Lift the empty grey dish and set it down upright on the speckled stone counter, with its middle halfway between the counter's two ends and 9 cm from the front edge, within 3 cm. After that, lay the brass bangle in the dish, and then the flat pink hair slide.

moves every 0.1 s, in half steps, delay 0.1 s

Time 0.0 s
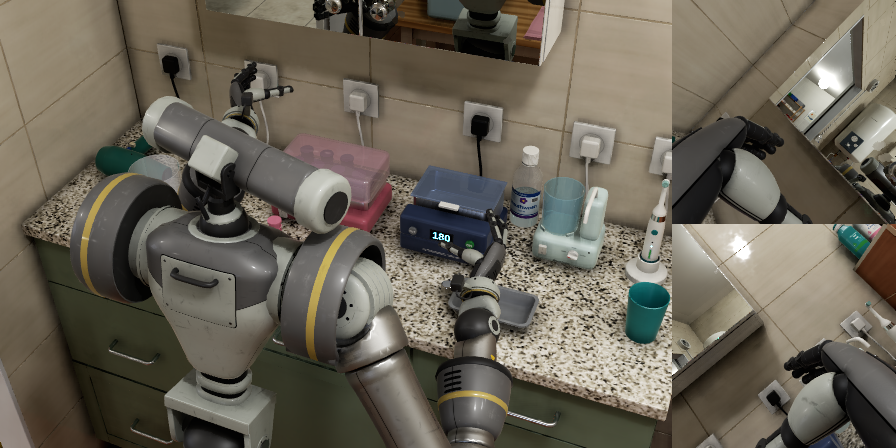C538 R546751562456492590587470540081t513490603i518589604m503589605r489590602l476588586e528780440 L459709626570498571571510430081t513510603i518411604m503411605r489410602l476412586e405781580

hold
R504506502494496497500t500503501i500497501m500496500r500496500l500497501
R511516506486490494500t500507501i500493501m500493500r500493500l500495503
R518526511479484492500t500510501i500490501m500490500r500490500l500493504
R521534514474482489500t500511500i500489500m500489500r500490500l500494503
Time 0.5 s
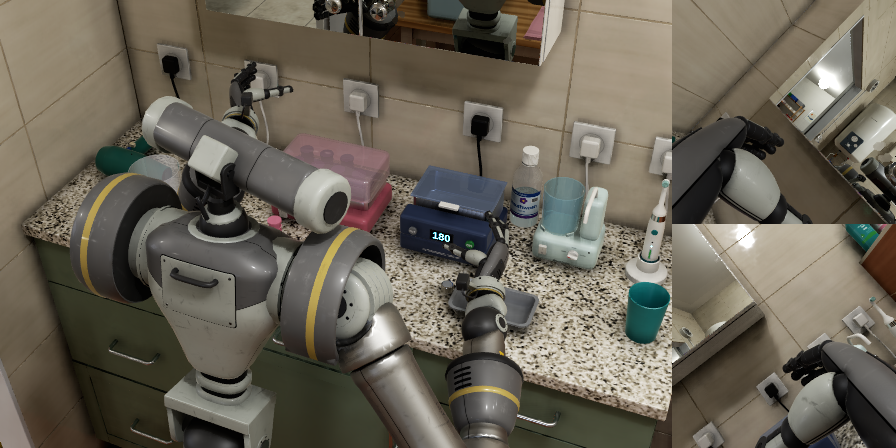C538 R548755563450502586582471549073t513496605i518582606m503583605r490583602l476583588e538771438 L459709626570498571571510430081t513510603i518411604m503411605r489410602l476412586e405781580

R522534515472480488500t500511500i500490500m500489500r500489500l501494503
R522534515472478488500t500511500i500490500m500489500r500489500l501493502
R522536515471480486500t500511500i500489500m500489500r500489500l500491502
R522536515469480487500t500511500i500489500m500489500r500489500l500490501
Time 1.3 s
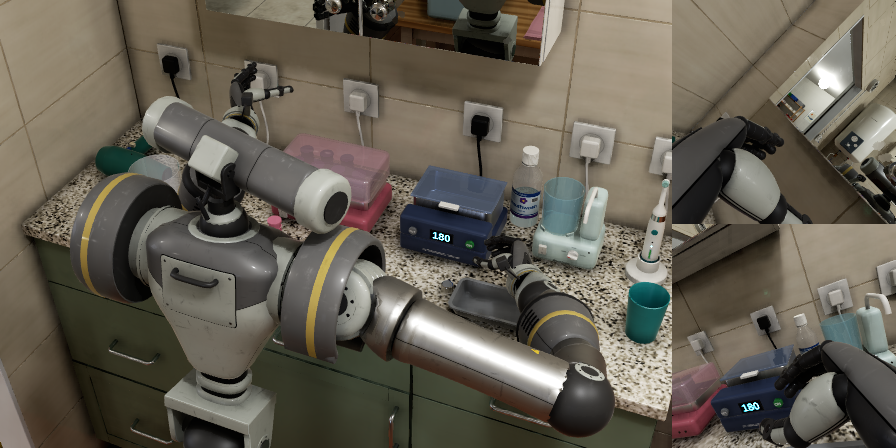C538 R556771569432545558557484580028t513520604i518560605m503562605r490560602l477562591e570729452 L459709626570498571571510430081t513510603i518411604m503411605r489410602l476412586e405781580

R508512506490492495500t500501500i500498500l500502500
R507510505490494495500t500507498i500496499m500497499r500499500l500498500
R508510506490494495500t502522493i500489497m500495498
R507514505490494495500t500498500i500501500m500500501
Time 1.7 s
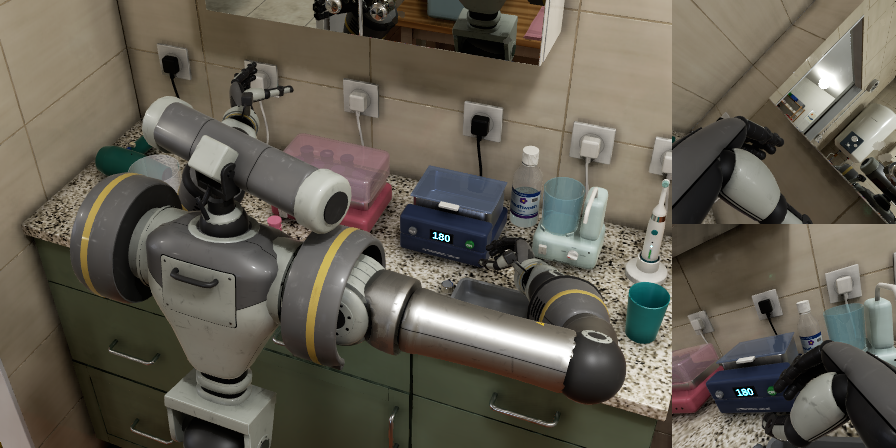C538 R558774570431552550552488584012t513530602i518553604m503556604r490558602l477561592e572726456 L459709626570498571571510430081t513510603i518411604m503411605r489410602l476412586e405781580

R506512503492494497500m500501501
R507510505492494497500t499486504i500507502
R505510506492494497500m500501500
R505510506492494497500
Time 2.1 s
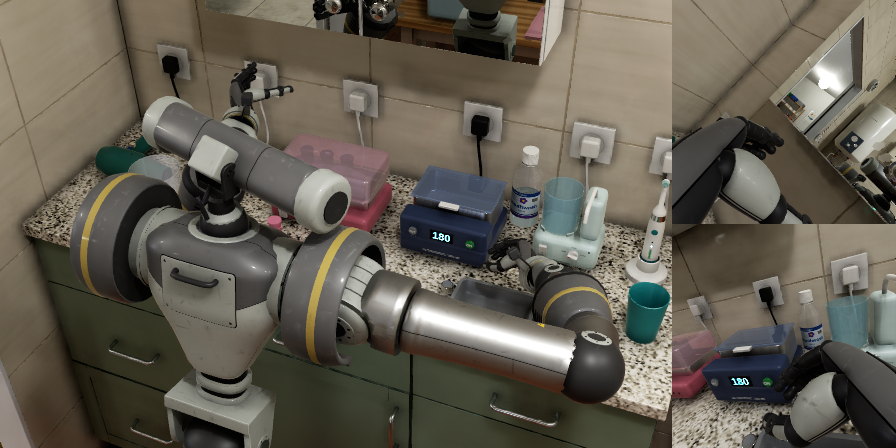C538 R559777571430556544548492587023t513521604i518557605m503557605r490558602l477560592e573728458 L459709626570498571571510430081t513510603i518411604m503411605r489410602l476412586e405781580

R504510504492494497500
R504510504492494497500e505496514
R504510504492494497500e508488517
R507510505492494494500e508488520
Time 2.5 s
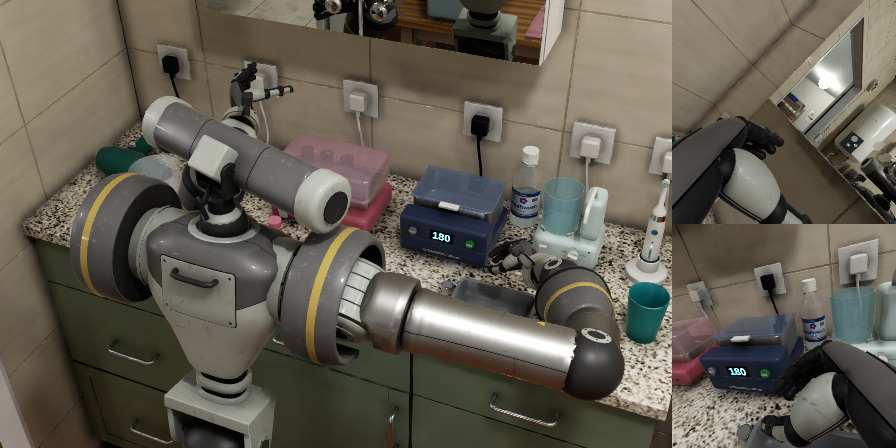C538 R560779571429561537544497590024t513521605i518558605m503558605r490558602l477560592e573728461 L459709626570498571571510430081t513510603i518411604m503411605r489410602l476412586e405781580

R510518507490494495500e509488524
R510518507490494495500e509488527
R511520506490492495500e507492526
R511520509490492495500e507494529
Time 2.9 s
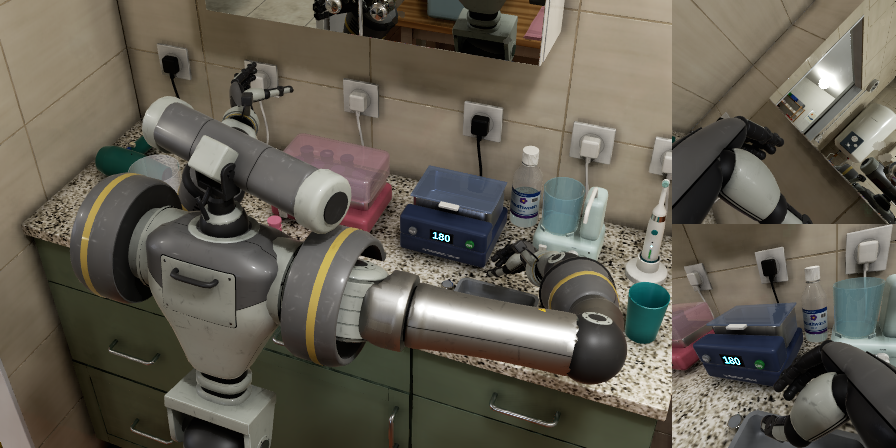C538 R562783573430566529539502592024t513521605i518558605m503558605r490558602l477560592e575726467 L459709626570498571571510430081t513510603i518411604m503411605r489410602l476412586e405781580

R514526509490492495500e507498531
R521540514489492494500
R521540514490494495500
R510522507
